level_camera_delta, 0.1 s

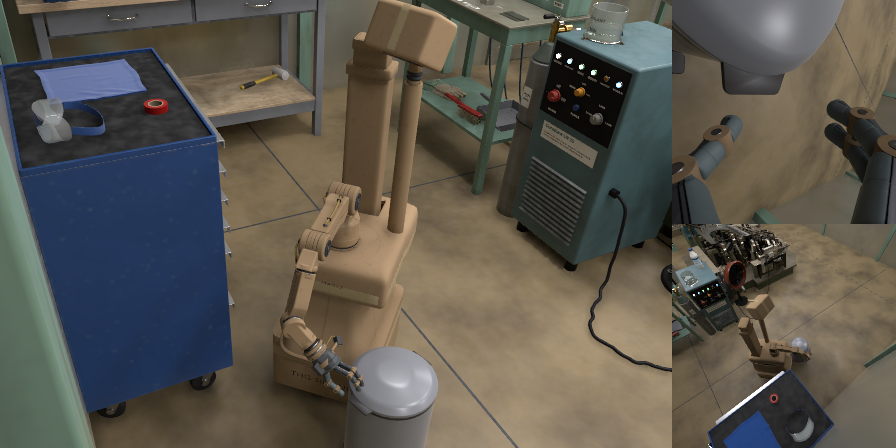R 93 1296 1091, 67 66 -34, 59 -75 -29, 59, tips 0 -37 123, 10 36 123, -10 36 123. Camera 1711, 3 58 82, 100 -5 0

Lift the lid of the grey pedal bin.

R500503499500500500501t500500500i500500500m500500500
